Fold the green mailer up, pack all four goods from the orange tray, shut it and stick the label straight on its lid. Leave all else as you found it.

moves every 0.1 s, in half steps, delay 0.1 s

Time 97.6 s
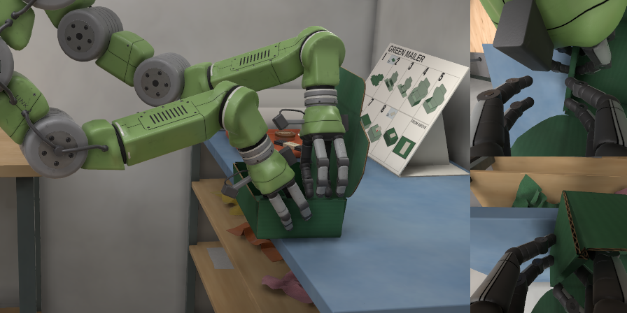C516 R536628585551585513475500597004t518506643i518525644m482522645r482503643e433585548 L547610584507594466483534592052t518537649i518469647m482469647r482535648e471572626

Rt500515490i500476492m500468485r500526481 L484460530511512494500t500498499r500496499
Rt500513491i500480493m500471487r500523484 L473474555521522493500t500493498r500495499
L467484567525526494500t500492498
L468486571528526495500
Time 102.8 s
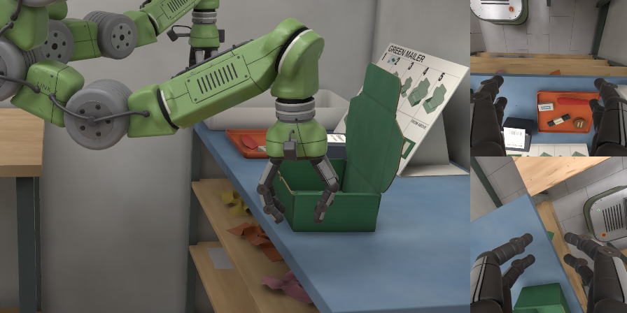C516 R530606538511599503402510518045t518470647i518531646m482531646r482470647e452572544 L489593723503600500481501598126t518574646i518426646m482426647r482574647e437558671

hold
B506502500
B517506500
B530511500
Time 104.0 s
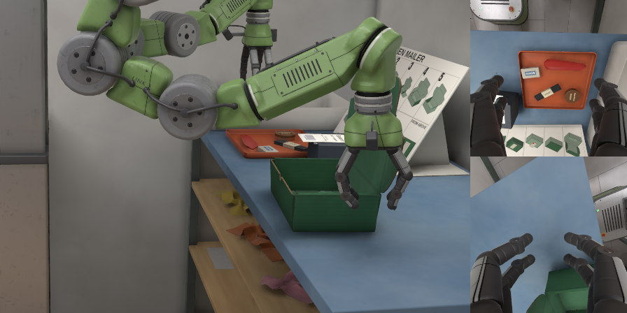C516 R566606559510599502402510518045t518470647i518531646m482531646r482470647e487572565 L525593745503600500481501598126t518574646i518426646m482426647r482574647e472558692

hold
hold
hold
hold
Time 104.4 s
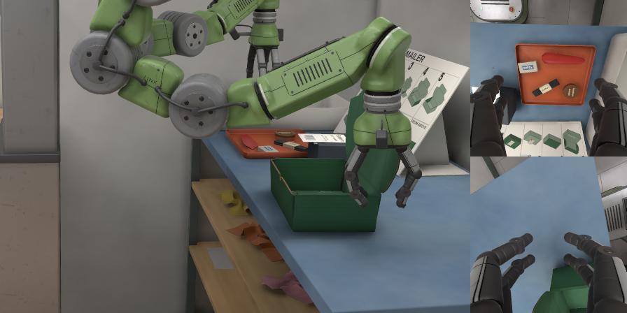C516 R567606560511599502402510518045t518470647i518531646m482531646r482470647e489572566 L526592745504600500481501598126t518574646i518426646m482426647r482574647e474558693

hold
hold
hold
hold
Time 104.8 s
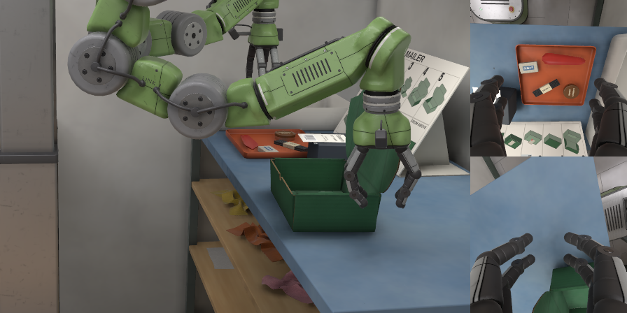C516 R568606560510599502402510518045t518470647i518531646m482531646r482470647e490572566 L527593745503600500481501598126t518574646i518426646m482426647r482574647e474558693

hold
hold
L499500498500502500500t500499501i500501500r500499500
L513514500500516500500t500492501i500507500m500506500r500494500
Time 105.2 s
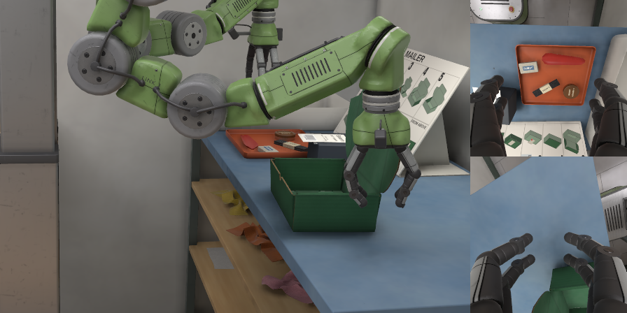C516 R567606560511599502402510518045t518470647i518531646m482531646r482470647e489572566 L526593745504600500481501598126t518574646i518426646m482426647r482574647e474558693

L523530501501530502500t500487500i500512500m500512500r500488500e514508506
L530538501501538502500i500512500m500511500r500489500e516508503
L530536501502540499500t500492500i500511500m500511500r500489500
L528536502502540499500t500494500i500511500m500511500r500489500
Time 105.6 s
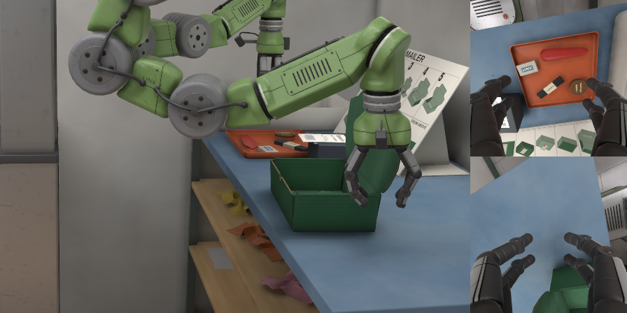C516 R568606560511599502402510518045t518470647i518531646m482531646r482470647e489572566 L532600746502600499506501600105t518561646i518440647m482439647r482561647e478560695

L527536500502540499500i500512500m500511500r500489500
L528536502502540499500t500495500i500511500m500511500r500489500
L528538502502540499500t500494500i500512500m500511500r500489500
L530538501502540499500t500492500i500512500m500511500r500489500
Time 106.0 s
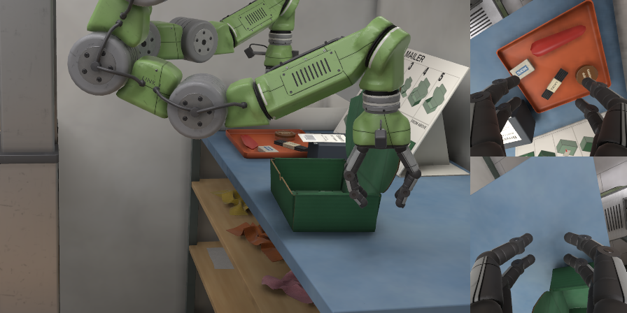C516 R567606560511599502402510518045t518470647i518531646m482531646r482470647e489572566 L538608746501600499534500594085t518555647i518453647m482452647r482548647e482562696

L529536499502540499500t500491500i500512500m500511500r500489500
L528534502502540499500t500491500i500505500m500511500r500489500
L528536502502538499500t500491500i500505500m500505500r500495500
L528538502502538499500t500491500i500504500m500505500r500495500
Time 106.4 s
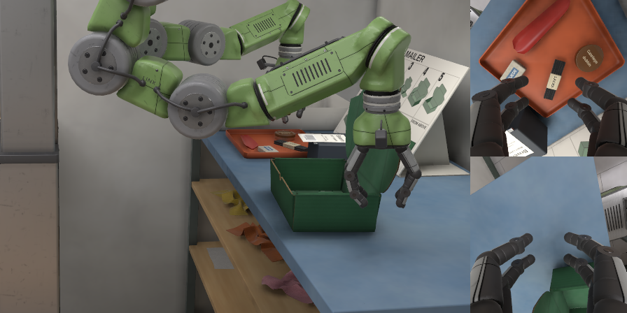C516 R567606560511599502402510518045t518470647i518531646m482531646r482470647e489572566 L545616747500600499559500581065t518544647i518463647m482464647r482536647e486564698

L527534500502536499500t500490500
L516520499502524499500t500496500i500507499m500509499r500491499
L504506499t500486497i500523494m500524494r500477494
Lt500497499i500503499m500503499r500497499
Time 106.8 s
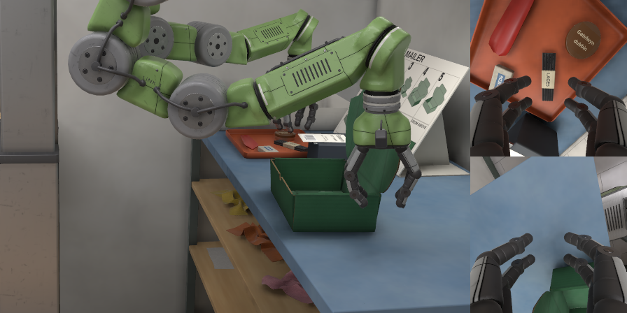C516 R567606560511599502402510518045t518470647i518531646m482531646r482470647e489572566 L549621747500600500572500569046t518534646i518472646m482473646r482527646e489564699

Lt500499500i500495501m500494501r500506501
L497498499500500500500i500487503
hold
L499514498t500500501i500498500m500498500r500502500
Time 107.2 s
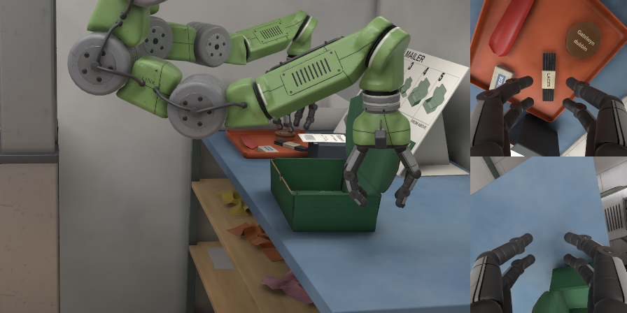C516 R567606560511599502402510518045t518470647i518531646m482531646r482470647e489572566 L548621747500600500572500569049t518533646i518468647m482468647r482532647e488564699

L499542498500502500500
L497558497t500499500m500501500r500499500
L497550499
L497532499
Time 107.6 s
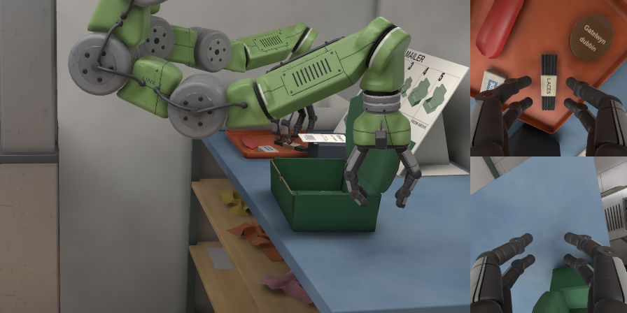C516 R567606560511599502402510518045t518470647i518531646m482531646r482470647e489572566 L548631747500600500573501568048t518532647i518468646m482468647r482532647e488568699

hold
L497502499
hold
hold
Lt500494500i500505500m500506500r500494500
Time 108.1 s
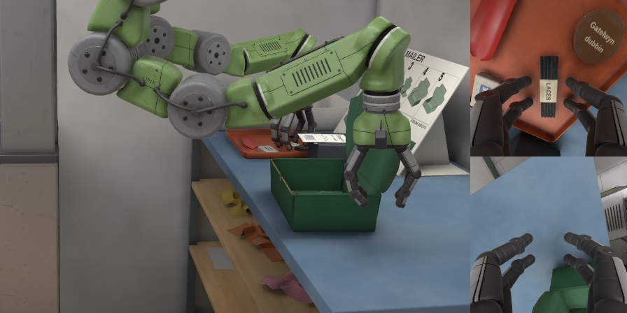C516 R567606560511599502402510518045t518470647i518531646m482531646r482470647e489572566 L549633747500600500573500568048t518532647i518468646m482468647r482532647e488569698

Lt500489500i500511500m500511500r500489500
Lt500488500i500512500m500512500r500488500
Lt500489500i500512500m500512500r500488500
Lt500495500i500505500m500506500r500495500
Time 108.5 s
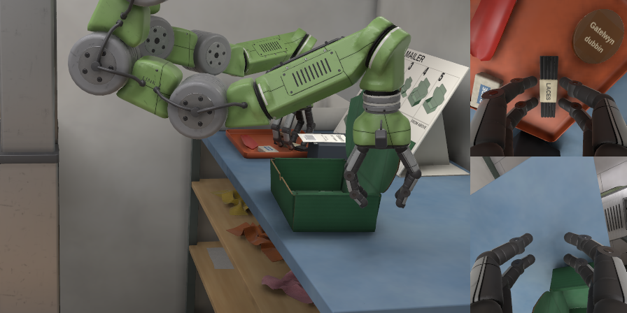C516 R567606560511599502402510518045t518470647i518531646m482531646r482470647e489572566 L549633747500600500573500568025t518520647i518479646m482479647r482521647e488569698

Lt500499500i500501500m500501500r500499500
Lt500488495i500517494m500518493r500483493
Lt500477490i500531485m500532484r500468484
L497488499t500473486i500537480m500538479r500462479
L497466499t500475487i500535481m500536480r500465480
L497438499t500477488i500534482m500534481r500467482
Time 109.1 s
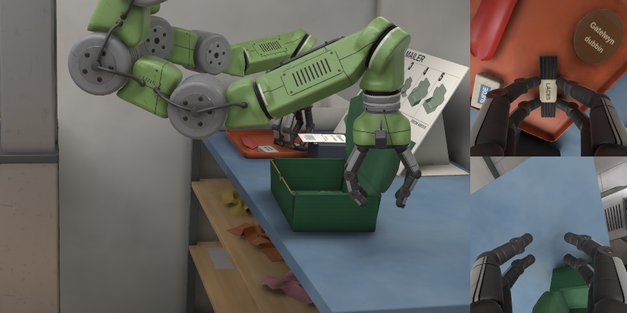C516 R567606560511599502402510518045t518470647i518531646m482531646r482470647e489572566 L548631747500600500573500568020t518517646i518481646m482482646r482517646e488568698

L499412498t500478489i500533483m500534482r500468483
L499418498
L499454498i500534482m500535481
hold
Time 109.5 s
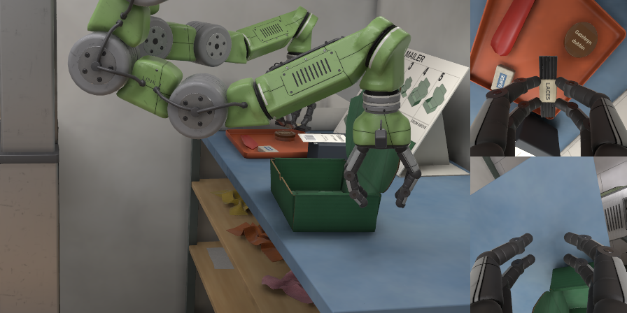C516 R567606560511599502402510518045t518470647i518531646m482531646r482470647e489572566 L548616747500600500573500569020t518516646i518481646m482482646r482517646e489562699

L498498501
hold
L496484480500498500500
L493462444500494500500
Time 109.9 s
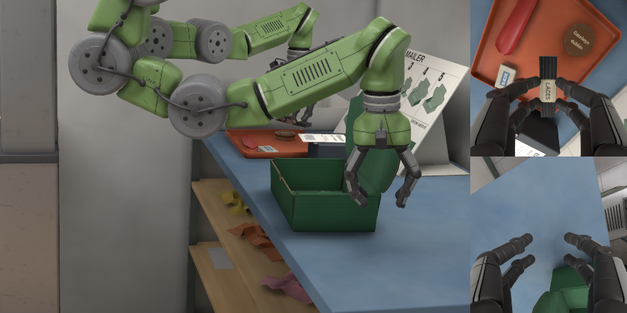C516 R567606560511599502402510518045t518470647i518531646m482531646r482470647e489572566 L548616747500600500573500569019t518516646i518481646m482482646r482517646e488562698

L490450415500488500500
L488452403500484500500
L489468397500482500500
L489484392498478501500
